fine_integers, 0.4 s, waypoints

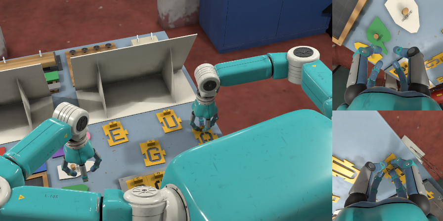R 448 -95 19, 0 0 -100, -99 15 0, 8, tips 0 -10 123, 18 0 123, 0 11 123, -17 0 123. L 376 336 101, 1 -1 -100, 99 -13 1, 37, tips 0 25 123, 25 0 123, 0 -25 123, -25 0 123. Camera -413 436 1072, 65 -30 -70, -42 -91 -1
44828,-9459,1945,-20410,23845,36,801,0,-1050,12339,1810,0,12317,0,1091,12345,-1739,0,12322,37574,33587,10138,23504,20618,84,3719,0,2546,12349,2536,0,12305,0,-2514,12290,-2511,0,12301

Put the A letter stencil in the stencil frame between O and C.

44617,-8796,4445,-20582,23796,24,0,0,1269,10602,-1640,0,9793,0,-2262,9509,1712,0,9800,37604,33604,10187,23505,20622,-8,3725,0,2555,12348,2573,0,12310,0,-2525,12285,-2501,0,12306
